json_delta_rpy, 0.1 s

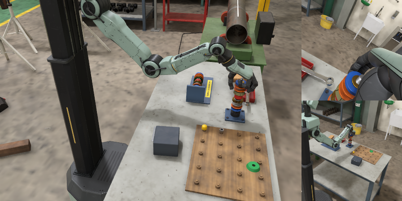R 813 -32 170, 3 13 -99, 100 -3 3, 61, tips 19 16 149, 31 96 150, 9 96 150, -14 48 80. Base. Camera 694 -1270 894, -22 80 -56, 97 25 -2

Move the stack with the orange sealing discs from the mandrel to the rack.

{"arm": {"grip": 0.46, "index": {"index_x": 0.0, "index_y": -1.0, "index_z": 0.0}, "middle": {"middle_x": 0.0, "middle_y": -1.1, "middle_z": 0.0}}}
